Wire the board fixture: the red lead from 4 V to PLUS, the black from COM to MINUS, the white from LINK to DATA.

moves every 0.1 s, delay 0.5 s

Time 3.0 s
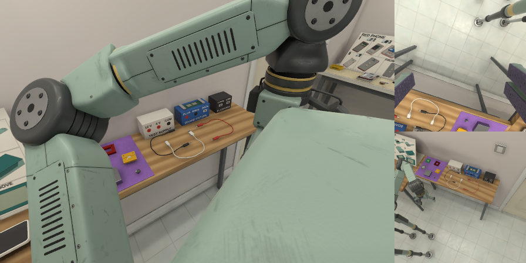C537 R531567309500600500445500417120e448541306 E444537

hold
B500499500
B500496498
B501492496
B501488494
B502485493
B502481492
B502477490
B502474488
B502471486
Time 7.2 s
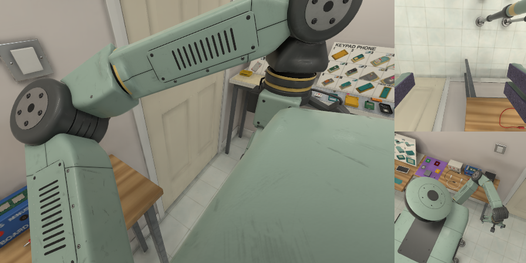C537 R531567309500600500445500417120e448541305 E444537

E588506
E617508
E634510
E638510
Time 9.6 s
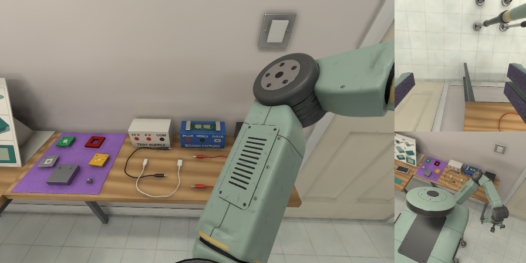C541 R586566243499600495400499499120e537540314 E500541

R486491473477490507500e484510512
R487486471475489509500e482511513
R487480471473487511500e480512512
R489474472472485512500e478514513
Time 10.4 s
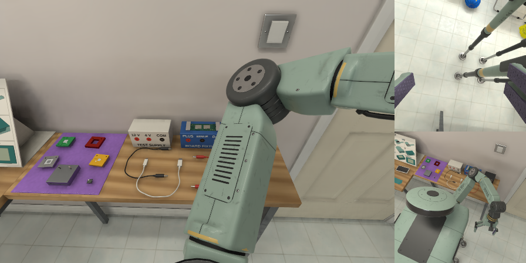C541 R576564225492584447404480483120e527545321 E500541

R511449502465478523500e469519511
R517450512464477525500e468519509
R523452523463476527500e466519507
R528457534463476529500e466519505
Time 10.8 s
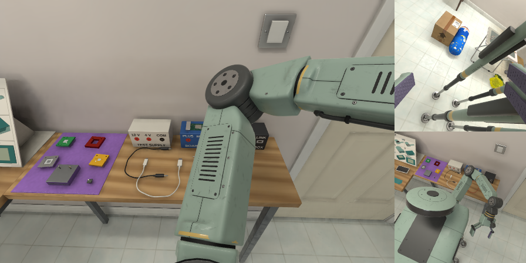C541 R573550214495553416416452475120e517550326 E500541

R531465544462477531500e467518503
R534475553461478534500
R535488559461479536500
R532502561461480537500
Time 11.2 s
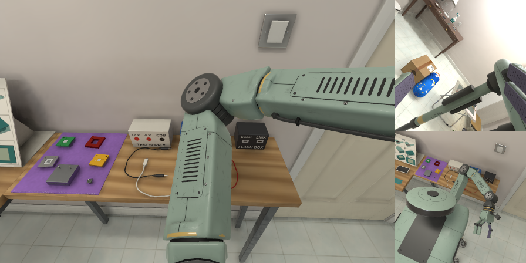C541 R577529214515508401445418485120e504556330 E500541

R528517562461480538500e471509496
R522532560463481538500e472509496
R514546555465482539500e474508495
R505558551465482540500e473507493
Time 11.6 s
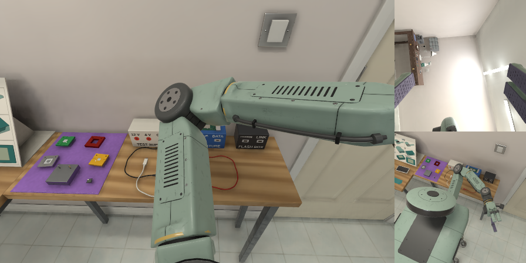C541 R590514232552473419488404524120e489562331 E500541

R494568547466481541500e471505491
R482574550468478541500e466501487
R468574559470474541500
R455567571474469538500
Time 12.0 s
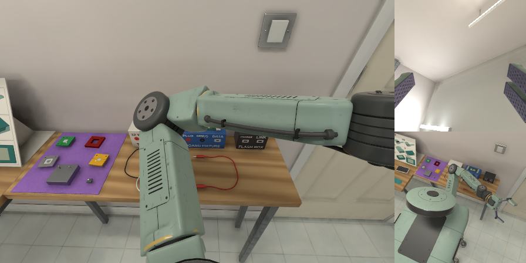C541 R602520257586476455521435573120e477566330 E500541

R444554575478468533500
R436543569481468529500
R428536559482469527500
R423532546482470525500e465481463
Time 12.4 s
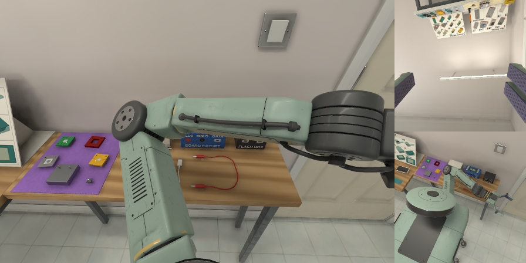C541 R600548279597516484517493598120e464570326 E500541

R422526532482472523500
R422521522482473521500
R425516514484476519500e477483463
R430511508486478517500
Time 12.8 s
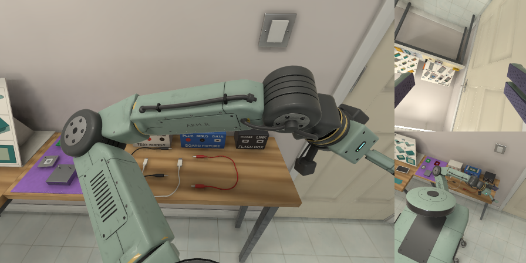C541 R577572308579560511468526591120e445567314 E500541

R435507504488480516500e484482465
R439505501490482515500
R446503498492485514500
R453502496493486512500e493485473
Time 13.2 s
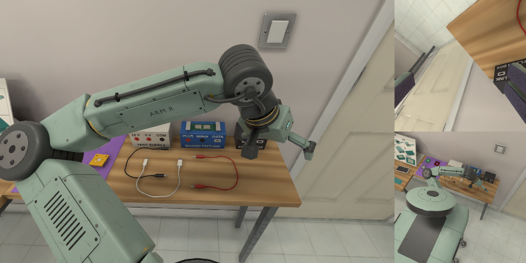C541 R544584323549585518426530560120e430562298 E500541

R459500495494488510500
R464499494495490509500
R469499494495491508500e497489482
R476499494496492506500
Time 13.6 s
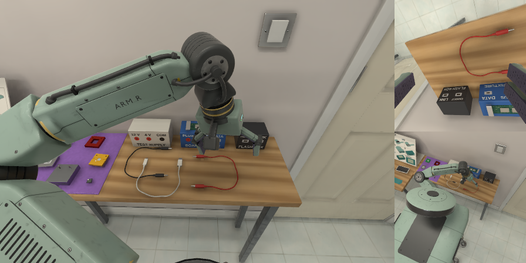C541 R516588325524596512407520531120e422556283 E500541

R481498495497494505500
R486499496498496504500
R492499497498498502500
R497500499499499501500
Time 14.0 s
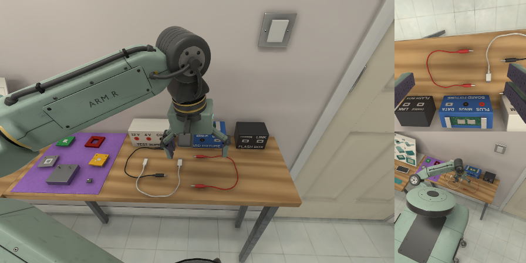C541 R498588322508600505401508512120e419552272 E500541

hold
hold
hold
R502499502500498500460
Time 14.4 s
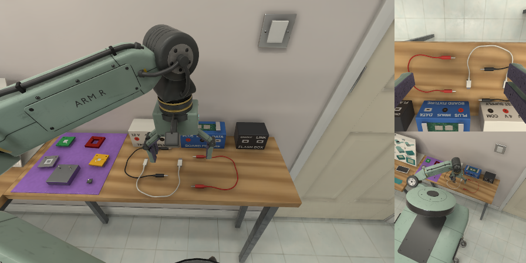C541 R489588320501600501400501502120e419549267 E500541

R504499505500495500460
R506500509500491500460
R507501512500489500460
R508501515500487500460
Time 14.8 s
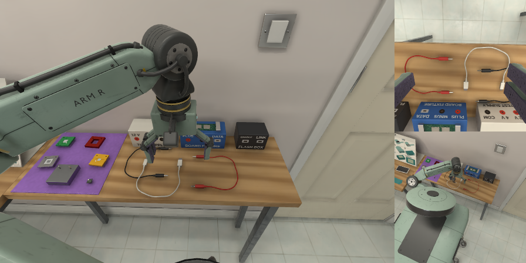C541 R488588320500600500400500501120e419549267 E500541

R509502516501485500460e508494513
R509503516501483500460e506501518
R508504516500483500460
R508505516500484500460
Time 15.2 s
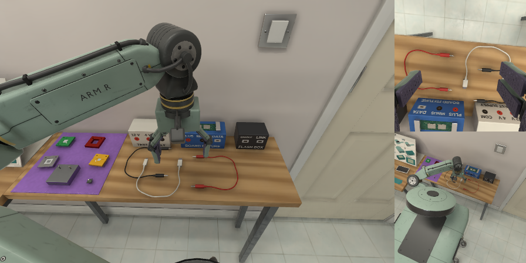C541 R490588323500600500400500492100e420547268 E500541

R508504515501484500468e507501514
R507505515501484500500e505509517
R506506516500484500500
R507506515500484500500
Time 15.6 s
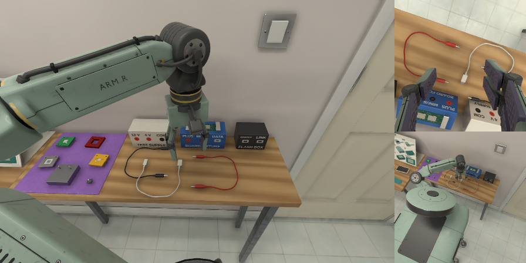C541 R494589329500600500405500469064e423545274 E500541

R507506513501484500500e505503513
R506508512501484500500e502512515
R505509513500484499500
R505510514500484500500
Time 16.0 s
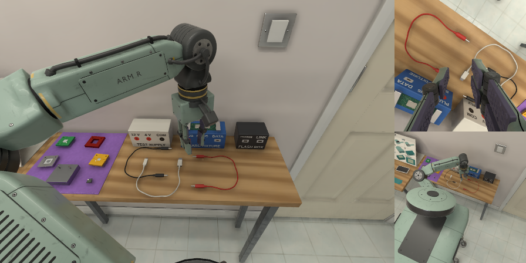C541 R497591336500600500415500447028e426545281 E500541

R505510513500484500500
R505510512501484500500e504506511
R504510512501484500500e502513513
R504512511500484500500
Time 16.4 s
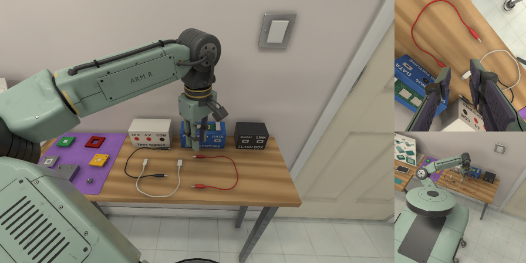C541 R500594342500600500430500428027e429546287 E500541

R505513511500484500500
R504512511500484500500
R503513511501484500500
R502518511501486500500
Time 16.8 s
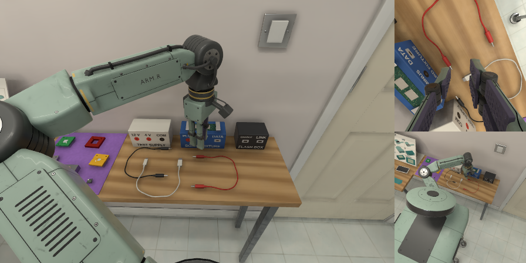C541 R502598347500600500449500414027e431548291 E500541

R502524510500487500500
R502527509500489500500
R502525506501490500500
R502520503501493500500
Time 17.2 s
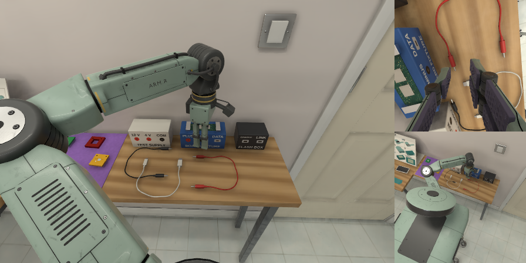C541 R503604352500600499471499404027e433550296 E500541

R502515501500495500500e501503502
R501508501
hold
hold
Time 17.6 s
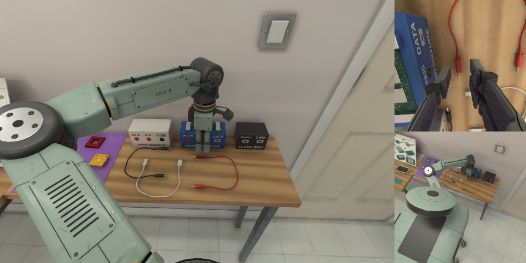C541 R504614356500600499490499401027e434553299 E500541

hold
R500501500
R499503500
R499506500
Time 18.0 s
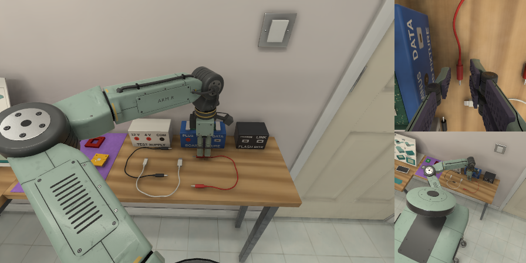C541 R505619357500600500496500400027e435555300 E500541

R499507499
R500508499
R499508500501500499500
R499509500
R499509500
R499509500
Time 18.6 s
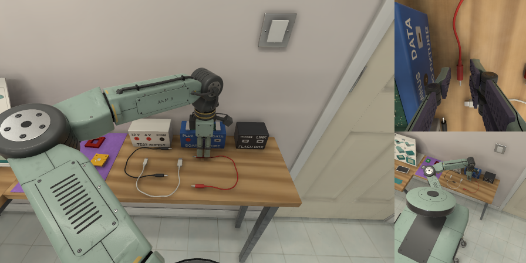C541 R505620357500600500496500400027e435555300 E500541

R499508500
R499506500
R499504500
hold
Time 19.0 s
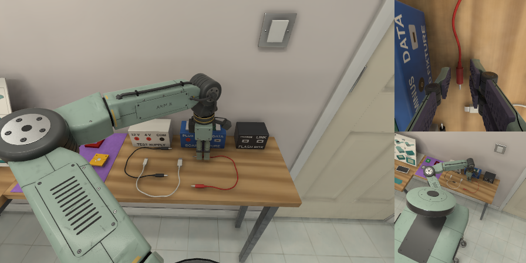C541 R504624357501600500496500400027e433557300 E500541

hold
R500500500500499500472
hold
R500500500500500500500
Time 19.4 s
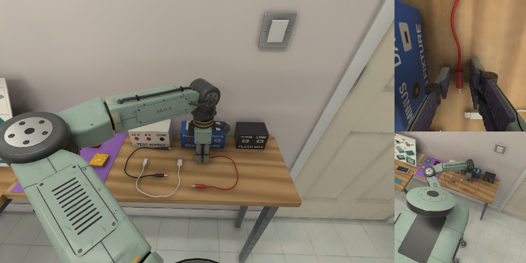C541 R504627357501600500496500400027e433559300 E500541

hold
hold
hold
hold
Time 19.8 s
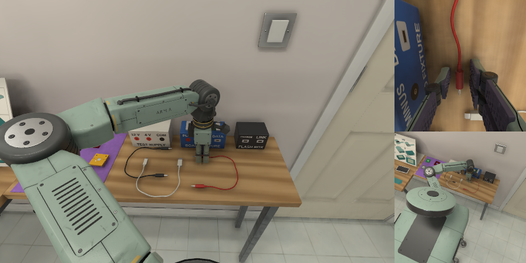C541 R504628357501600500497501400027e433560300 E500541

hold
hold
hold
hold
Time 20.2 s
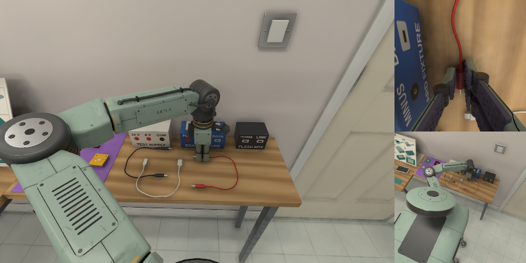C541 R504628357501600500497501400011e433560300 E500541

hold
R500496499500502500500
R499493498500505500500
R498489497500508500500e499493497
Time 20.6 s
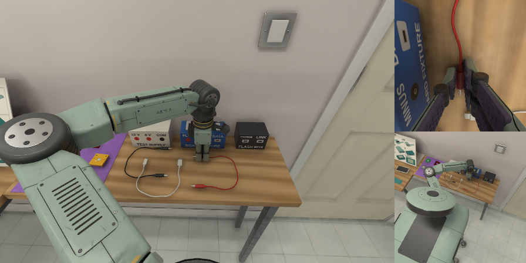C541 R504628357501600500497501400010e433560300 E500541

R497487496499511501500
R497488497499514501500
R497493498500515500500
R496495498500516500500
R495496498500516500500
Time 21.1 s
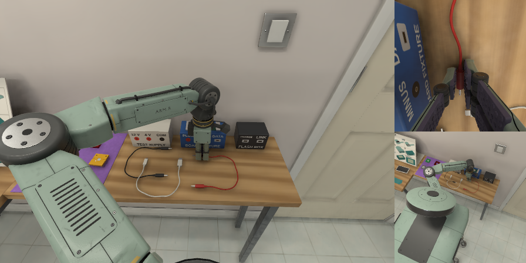C541 R504626356501600501492501400010e433559300 E500541

R495496498500516500500
R495497498500516500500
R494498498500516500500e497501496
R494498498500516500500
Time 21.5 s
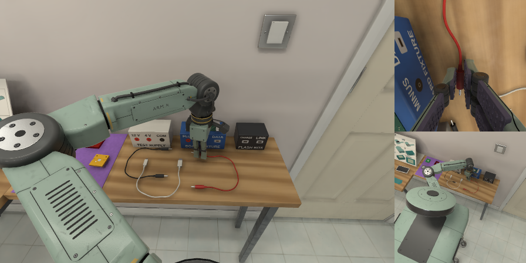C541 R502622355500600500472500404010e432558299 E500541

R493497498500515500500
R493497499500515500500
R493497499500516500500
R493498499500516501500
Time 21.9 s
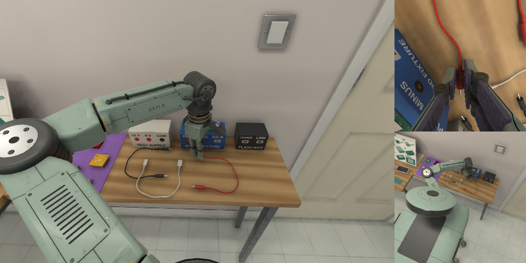C541 R500621354500600500449500414010e430560297 E500541

R494499499500516501500
R495500500499515500500e498502497
R495500501499516500500
R494499501500516500500
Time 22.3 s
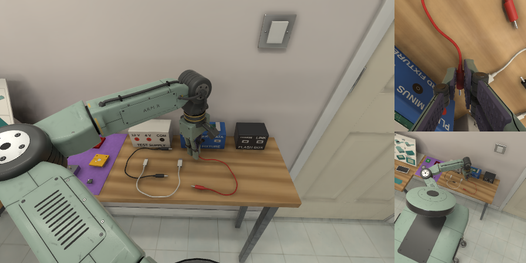C541 R497619354500600500431501428010e428561295 E500541

R495498501500516500500
R495499502500516500500
R496500503500516500500
R496501504500515500500
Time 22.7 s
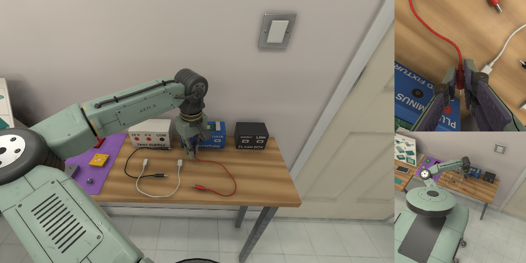C541 R494618353500600500416500446010e427562294 E500541

R496501504500515500500e500501500
R497500504500515500500
R497500504501514500500
R497500504500513500500
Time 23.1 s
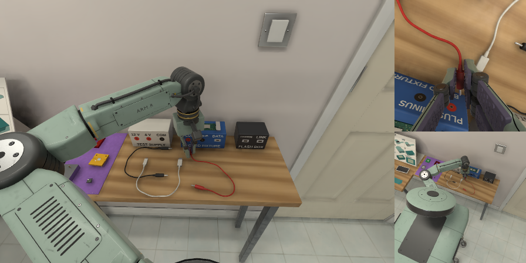C541 R492618354500600500405500468010e426564293 E500541

R498500503500510500500
R499500502500506500500
hold
R500500500500501500500
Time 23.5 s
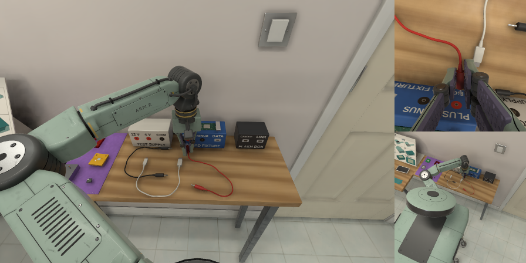C541 R491618356500600500401500490010e426565293 E500541

hold
hold
R501500502
R501499504
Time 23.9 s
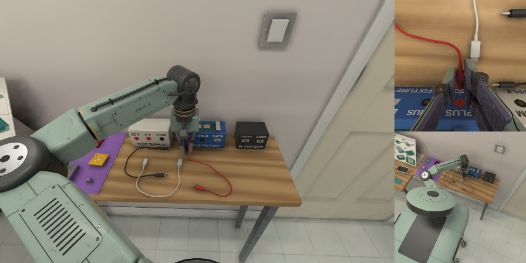C541 R490618357500600500400500502010e426567294 E500541

R501500504
R501500503
R501500504
R501500504
R500500503
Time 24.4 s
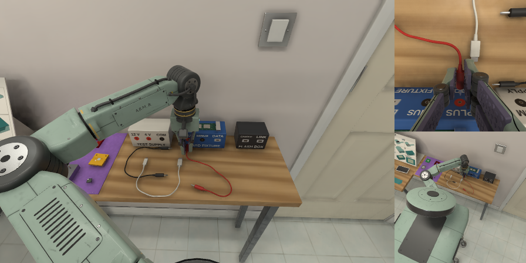C541 R490618357500600500400500503010e426567294 E500541

R500500501
hold
hold
hold
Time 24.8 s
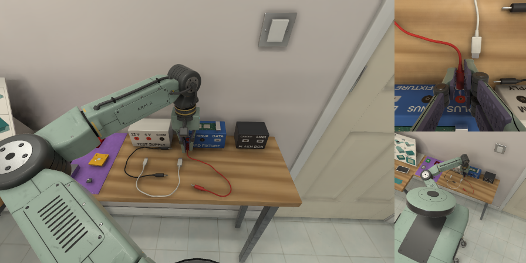C541 R490618359500600500400500503010e427567295 E500541

R500500501
R500500502
R500500503
R500500503
R500500502
R500500502
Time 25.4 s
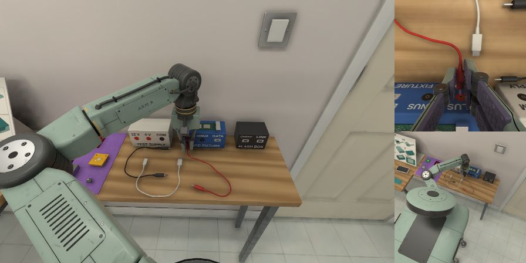C541 R491618359500600500400500503010e427567296 E500541

hold
R501500502
R501500502
hold
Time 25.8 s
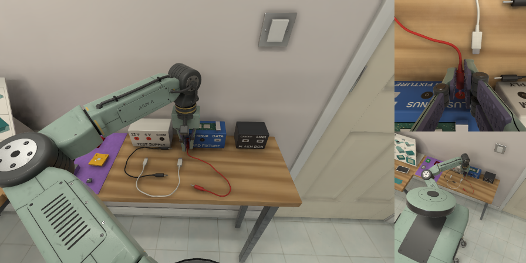C541 R491618360500600500400500503010e428567297 E500541

hold
R501500502
hold
hold
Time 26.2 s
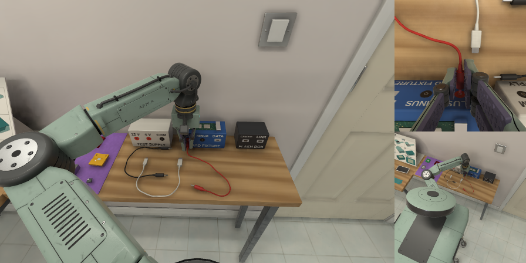C541 R490618361500600500400500503010e428567297 E500541

hold
R501500502
hold
R501501502
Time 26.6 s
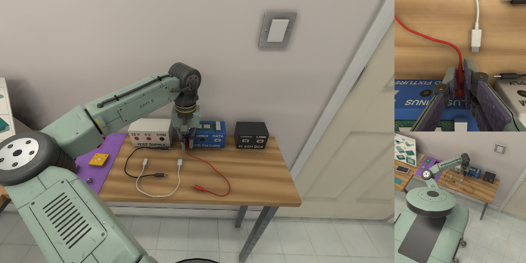C541 R490618361500600499400500503010e428567297 E500541

R501500501
R501500502
R501500502500500501500
R500500502
R500500502
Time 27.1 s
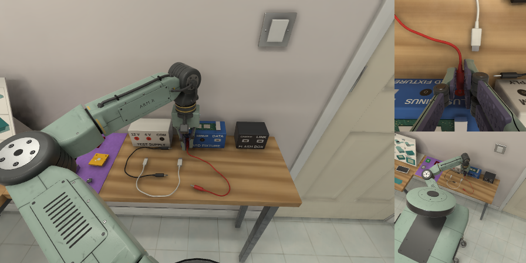C541 R490618362500600500400500503010e428567297 E500541

R500500503
hold
R500500503
R500500504500500500500
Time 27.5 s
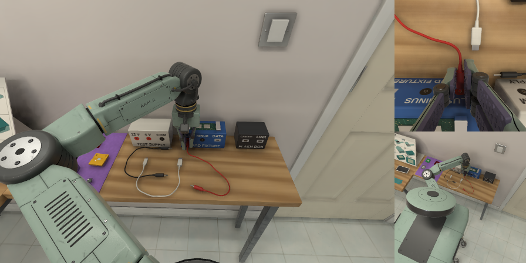C541 R490618362499600499400499502010e429567298 E500541

hold
R500500504500500501500
R500500504
R500500505500500500500
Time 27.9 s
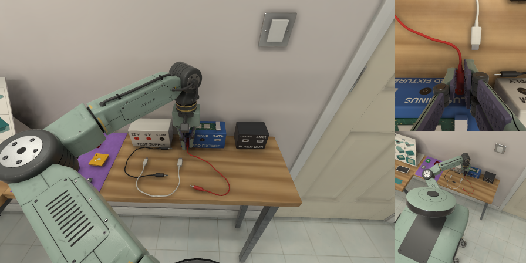C541 R490618362499600499400499503010e429567298 E500541

hold
R500501505500500500500
R500501505
R500501505499500500500
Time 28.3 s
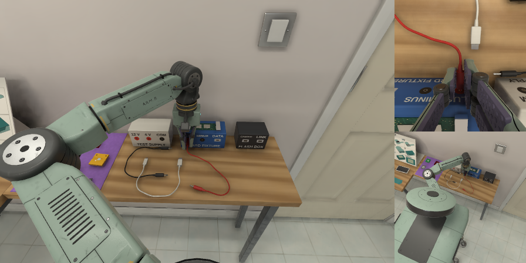C541 R490618363498600497400498503010e430567299 E500541

hold
R500501504
R500501505500499500500
hold
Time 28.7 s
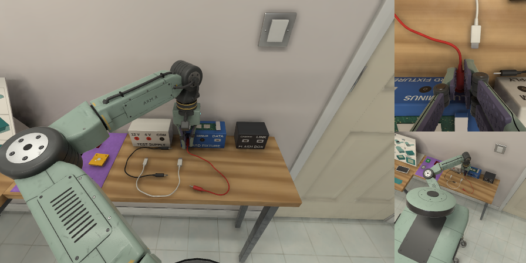C541 R490617363498600496400499503010e430567300 E500541

R500501501500500500500
hold
hold
hold
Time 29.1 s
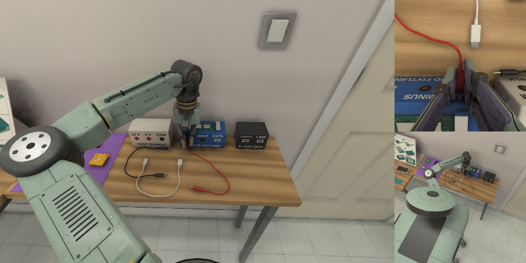C541 R490617364499600495400499503010e431567301 E500541

hold
hold
R500501500
hold
